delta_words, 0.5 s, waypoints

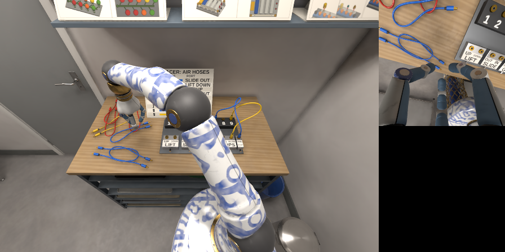R -242 518 454, 0 100 0, 98 0 -22, 31, tips 0 -23 147, 20 12 146, -20 12 147. Base. Head 0 50. Camera 734, 0 77 64, 100 0 0

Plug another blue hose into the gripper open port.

R right 0i500500500m500500500 B500529499
